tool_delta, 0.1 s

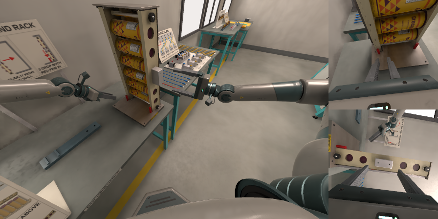R 59 328 515, -91 0 42, 0 -100 0, 110. L -339 467 546, 40 71 59, 83 0 -56, 28. Base. Camera 624, 0 73 68, 100 0 0

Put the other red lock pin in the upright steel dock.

done
